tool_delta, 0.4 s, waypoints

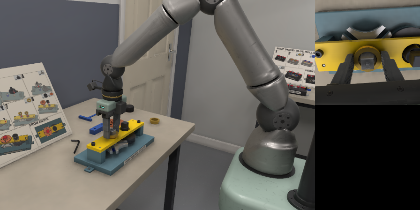R -126 410 859, 0 100 0, 42 0 91, 45. Camera 1360, 3 33 94, 100 -8 0

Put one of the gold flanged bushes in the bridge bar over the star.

R500499503500500500494
